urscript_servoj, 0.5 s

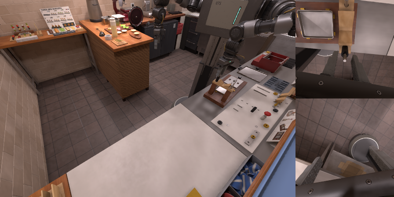R joints 120 51 -124 125 -71 10 -135, 431 -351 1186, 0 0 -100, -91 -42 0, 110. L joints 97 20 -115 133 -68 -9 86, 364 157 1083, -1 0 -100, 92 -40 -1, 32. Torso joints 939. Base. Camera 1270 210 1580, -56 -43 -71, -62 79 0
servoj([2.1007, 0.8875, -2.1729, 2.1783, -1.2421, 0.1673, -2.3532]) # right
rq_move(0) # right
servoj([1.6971, 0.3470, -2.0067, 2.3129, -1.1901, -0.1603, 1.4985]) # left
rq_move(182) # left
set_torso([0.939])
set_base([0.000, 0.000, 0.0000])

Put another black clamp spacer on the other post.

servoj([2.0985, 0.8898, -2.1746, 2.1739, -1.2411, 0.1661, -2.3596]) # right
servoj([1.7799, 0.4929, -2.0231, 2.4968, -1.2039, -0.1537, 1.5241]) # left
rq_move(177) # left
set_base([0.000, 0.000, 0.0003])
